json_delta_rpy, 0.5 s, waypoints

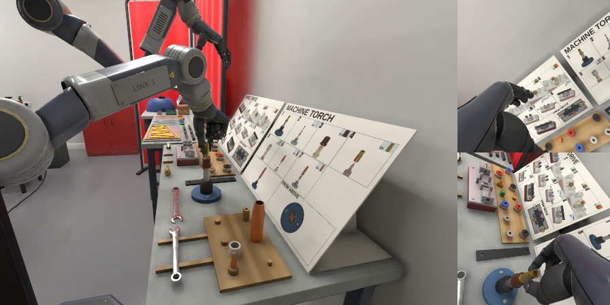R 511 -37 149, 0 0 -100, 62 78 0, 3, tips 14 34 124, 16 60 125, 7 45 63, -10 42 56, -22 41 51. L 560 206 381, 0 0 -100, -100 0 0, 96, tips 15 12 123, 21 -106 124, 4 -106 125, -13 -107 122, -28 -104 102. Base. Camera 432 -605 328, 23 92 -32, 97 -23 4

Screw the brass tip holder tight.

{"right": {"position": {"x": -0.3, "y": 0.0, "z": 0.3}, "grip": 0.07, "thumb": {"thumb_x": -9.3, "thumb_y": -1.8, "thumb_z": -0.1}, "index": {"index_x": 9.4, "index_y": 2.0, "index_z": -0.1}, "middle": {"middle_x": 0.1, "middle_y": -0.8, "middle_z": 4.8}, "ring": {"ring_x": -0.2, "ring_y": -1.1, "ring_z": 3.0}, "little": {"little_x": 0.8, "little_y": -0.8, "little_z": 3.6}}, "left": {"position": {"x": -0.2, "y": 0.0, "z": 0.1}, "rotation": {"roll": 0.0, "pitch": -0.1, "yaw": 0.0}}, "base": {"forward": -0.2, "left": -0.1, "turn_left": 0.0}}
